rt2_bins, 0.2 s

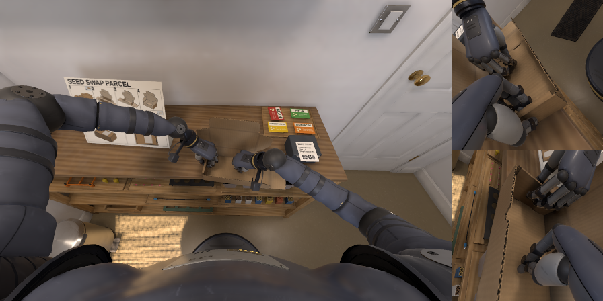R 441 -62 835, 13 -3 -99, 48 88 3, 0, tips 13 53 121, 20 41 121, 6 53 124, -13 51 122, -28 53 110. L 457 86 861, 2 10 -100, 15 98 10, 4, tips 16 -38 122, 22 -56 123, 5 -57 122, -12 -57 120, -28 -60 109. Base. Head 0 56. Camera 116 0 1466, 56 0 -83, 0 -100 0

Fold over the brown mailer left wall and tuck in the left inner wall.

0 128 128 128 128 128 128 255 128 128 128 128 128 128 128 128 128 128 128 128 128 128 128 128 128 126 125 129 128 255 128 128 128 128 128 128 128 128 128 128 128 128 128 128 128 128 128 128 128 128
